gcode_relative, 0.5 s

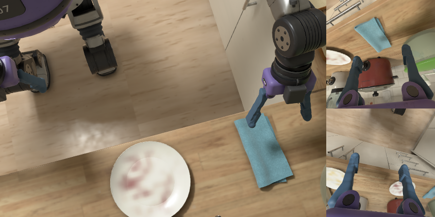R 443 41 1059, 0 0 -100, 0 100 0, 100. L 625 550 1031, 49 -7 -87, 14 99 0, 100. Camera 713 277 1787, -21 6 -98, 26 97 0

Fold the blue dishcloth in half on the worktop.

T2 G91 G1 X17.0 Y2.4 Z-9.2 A0.0 B0.0 C3.2 S67.0
